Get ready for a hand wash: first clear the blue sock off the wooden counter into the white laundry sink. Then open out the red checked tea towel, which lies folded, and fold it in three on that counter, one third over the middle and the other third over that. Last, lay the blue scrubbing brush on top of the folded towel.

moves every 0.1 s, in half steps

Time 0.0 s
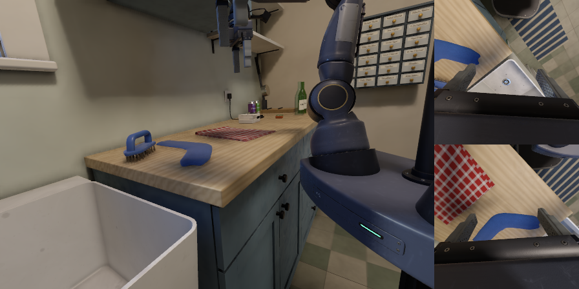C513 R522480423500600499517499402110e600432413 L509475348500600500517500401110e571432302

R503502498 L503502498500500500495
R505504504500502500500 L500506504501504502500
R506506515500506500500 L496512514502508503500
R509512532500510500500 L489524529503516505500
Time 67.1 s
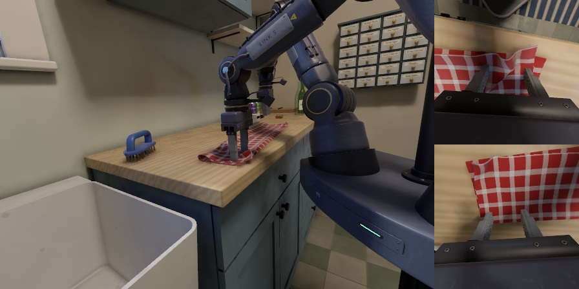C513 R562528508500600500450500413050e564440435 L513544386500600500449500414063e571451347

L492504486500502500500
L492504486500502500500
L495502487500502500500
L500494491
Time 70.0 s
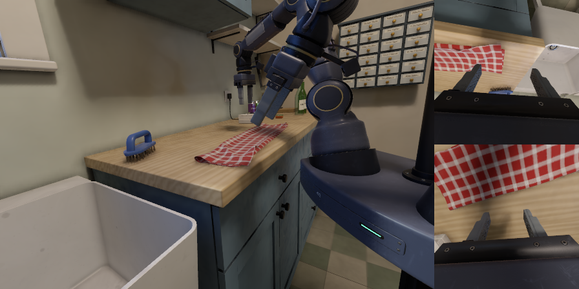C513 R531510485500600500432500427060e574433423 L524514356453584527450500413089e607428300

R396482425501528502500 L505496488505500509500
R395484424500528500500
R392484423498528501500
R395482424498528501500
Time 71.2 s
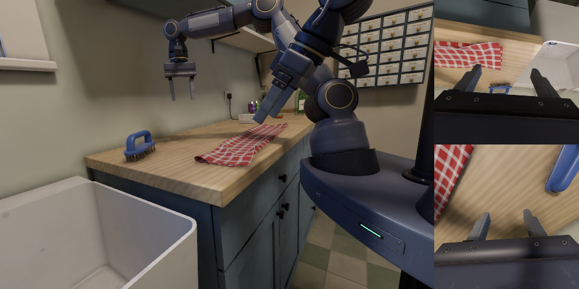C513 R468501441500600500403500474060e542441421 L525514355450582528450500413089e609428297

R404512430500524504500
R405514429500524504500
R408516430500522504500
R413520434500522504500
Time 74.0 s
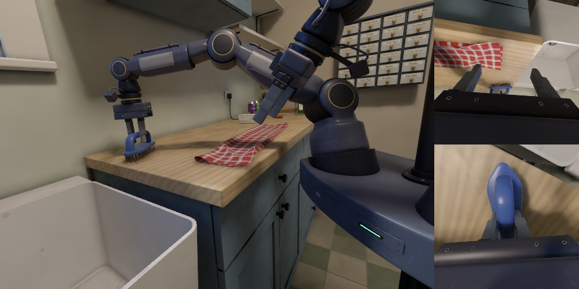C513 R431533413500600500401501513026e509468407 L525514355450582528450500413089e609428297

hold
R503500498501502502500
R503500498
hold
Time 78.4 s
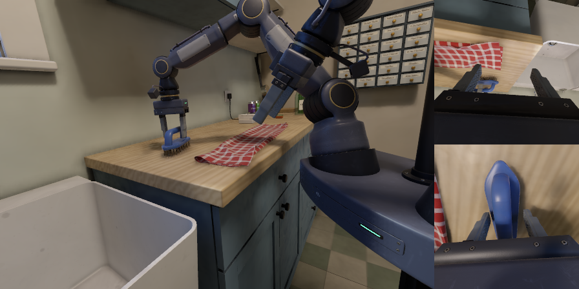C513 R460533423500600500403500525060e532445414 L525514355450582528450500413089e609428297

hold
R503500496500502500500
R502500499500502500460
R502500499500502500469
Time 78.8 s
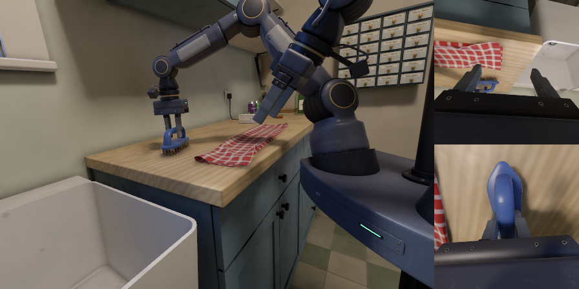C513 R460533423500600500403500526026e532445414 L525514355450582528450500413089e609428297

hold
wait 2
R506496499
R513490502500502500500
R527480508
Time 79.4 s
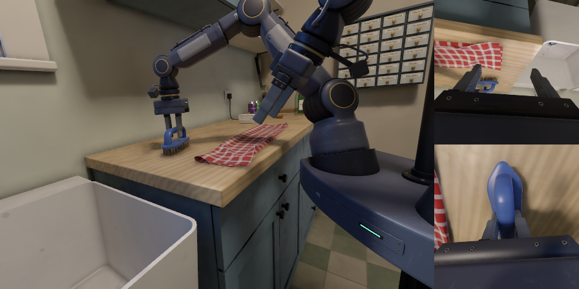C513 R461532423500600500404500526026e533444414 L525514355450582528450500413089e609428297

R542474513500504500500
R559470520500506500500
R574470525500508500500
R588472531500508500500
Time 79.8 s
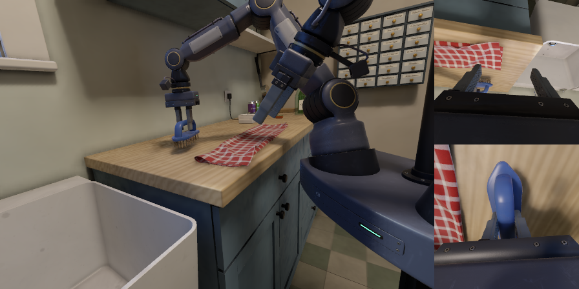C513 R472526427500600500405500530026e544439417 L525514355450582528450500413089e609428297

R596476533500510500500
R600480536500512500500
R600482536500514500500
R602482535500514500500
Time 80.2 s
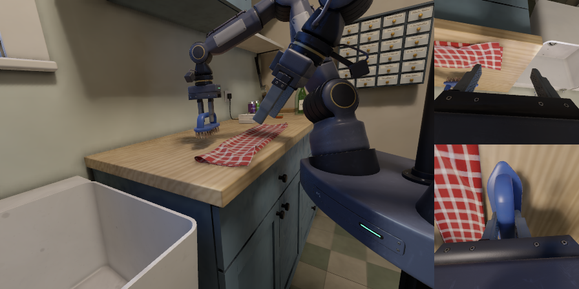C513 R492522434499600500408500538026e563433421 L525514355450582528450500413089e609428297

R605484535500512500500
R602488535501510497500
R603492536501508497500
R603496536500508500500
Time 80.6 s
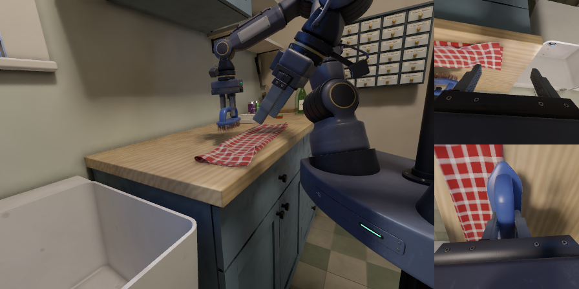C513 R513519442500600500411500545026e583432423 L525514355450582528450500413089e608428297

R603500536500508500500
R594506532
R585512528501504497500
R563520522502504499500
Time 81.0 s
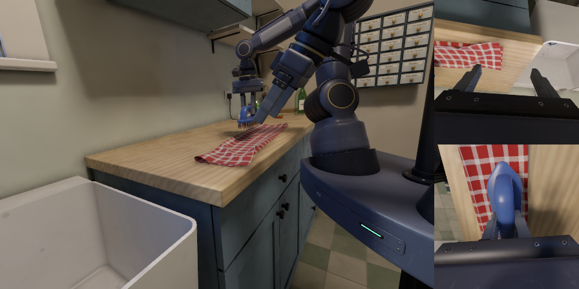C513 R532520449500600500413500548026e600434421 L525514355450582528450500413089e608428297

R543528515
R525534507500502500500
R510536501
R502528499
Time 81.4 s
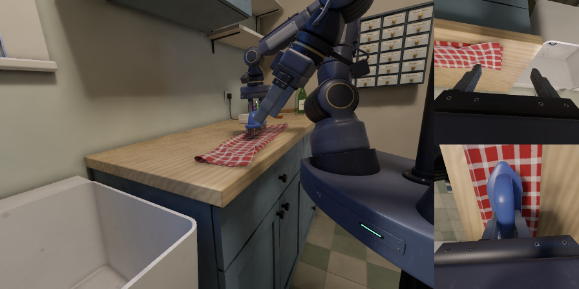C513 R538526451500600500413500550026e602434420 L525514355450582528450500413089e609428297

R501520497
hold
hold
hold
hold
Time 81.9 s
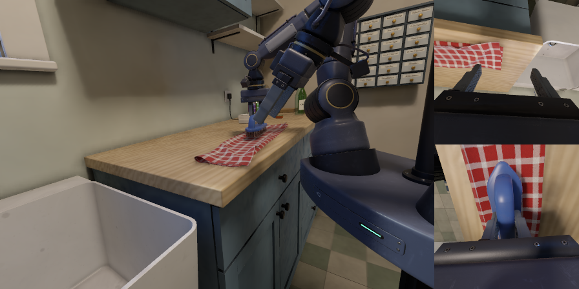C513 R538529451500600500413500550026e600434420 L525514355450582528450500413089e609428297

hold
R497500499
hold
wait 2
R501502497
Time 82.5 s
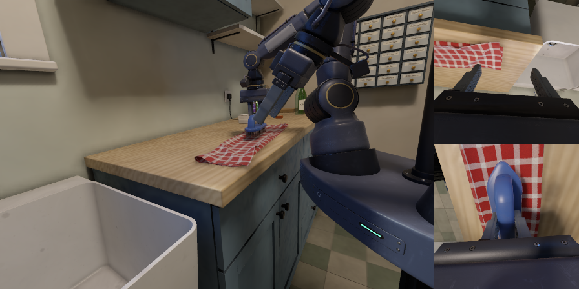C513 R538529451500600500413500550026e600434420 L525514355450582528450500413089e609428297

R501506497
R501508497
R502510499
R502510499
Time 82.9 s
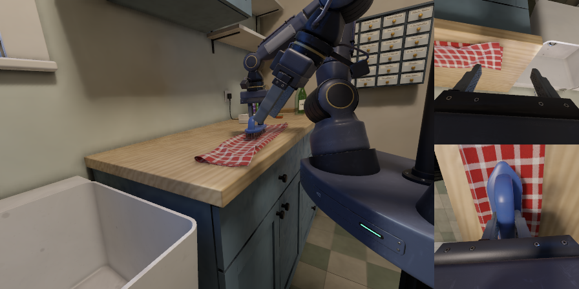C513 R538530451500600500413500550026e599434420 L525514355450582528450500413089e609428297

R502510499
R501510497
R501510497
R501510497
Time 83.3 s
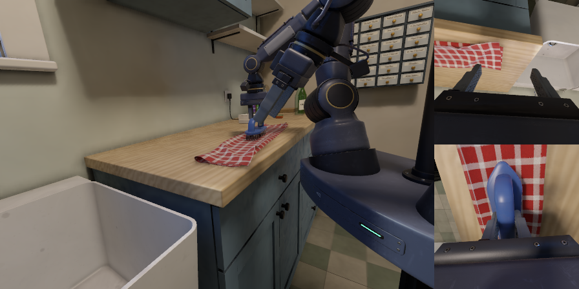C513 R538532451500600500413500550026e598433420 L525514355450582528450500413089e609428297

R502500499
R502500499
hold
hold
hold
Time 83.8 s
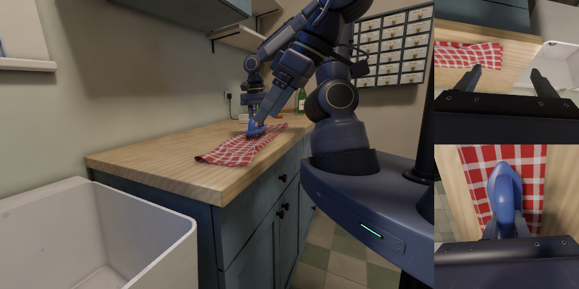C513 R538532451500600500413500550026e598433420 L525514355450582528450500413089e609428297

hold
R499502498500500500540
hold
R500502500500502500500
hold
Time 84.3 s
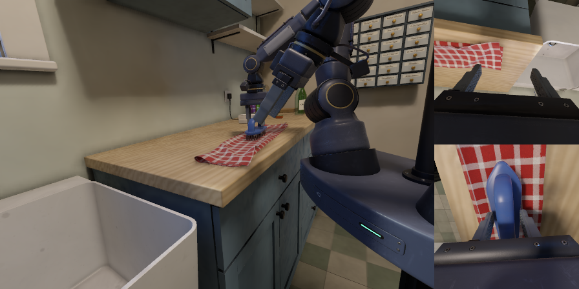C513 R538532451500600500414500551054e597433420 L525514355450582528450500413089e609428297

R500502500500502500500
R499500498500502500500
R499492498
R502482499
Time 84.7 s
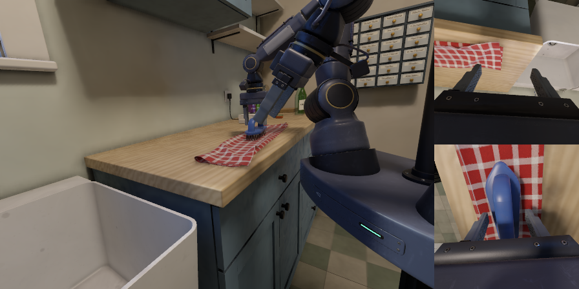C513 R537531451500600500414500552066e597433420 L525514355450582528450500413089e609428297

R503470498
R503458501
R506446506
R513440515
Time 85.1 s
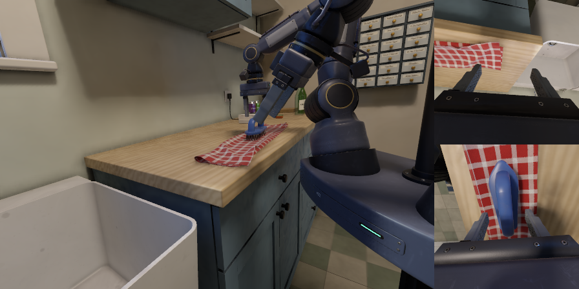C513 R538521452500600500414500552066e603434420 L525514355450582528450500413089e609428297

R525444527
R533448543
R544458558
R551462570e513506499
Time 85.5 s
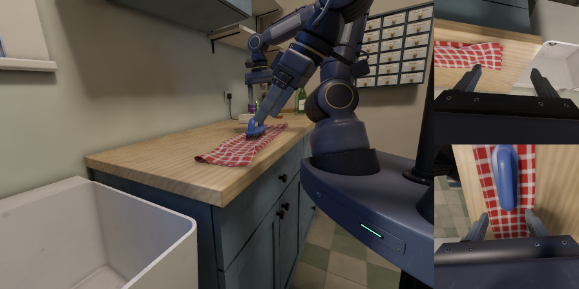C513 R544511461500600500414500552066e608436418 L525514355450582528450500413089e609428297

R554466575e508504502
R554468575
R548472565
R539476554
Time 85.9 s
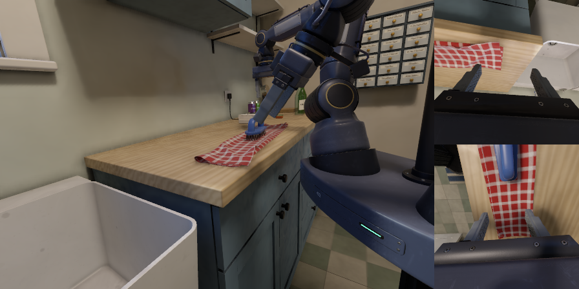C513 R556504477499600499414500552066e608436419 L525514355450582528450500413089e609428297

R528484537
R517492522
R510496510
hold
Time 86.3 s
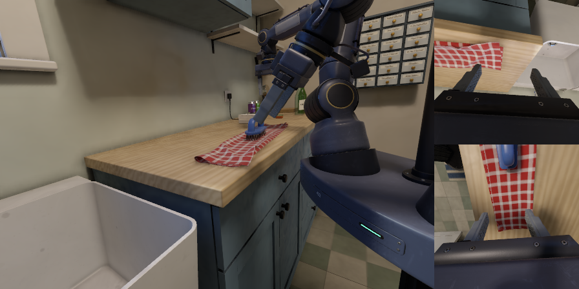C513 R559502482500600500414500551066e606436419 L525514355450582528450500413089e609428297

hold
hold
hold
hold
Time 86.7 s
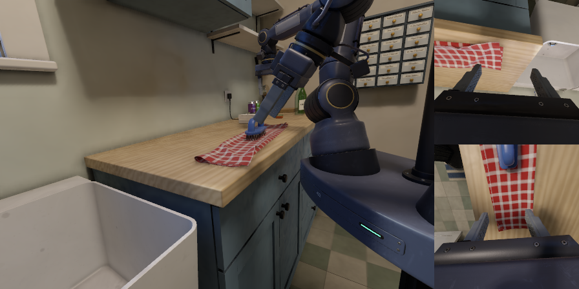C513 R560502482500600500414500552066e607436419 L525514355450582528450500413089e609428297

hold
hold
hold
hold
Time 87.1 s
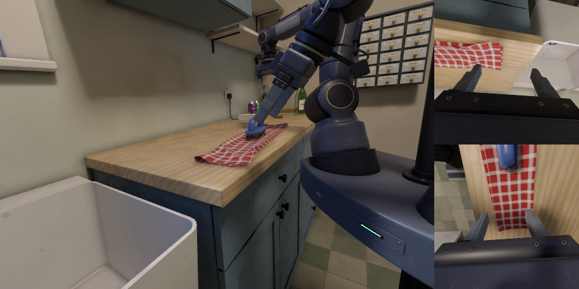C513 R560502482500600500414500552066e607436419 L525514355450582528450500413089e609428297

done
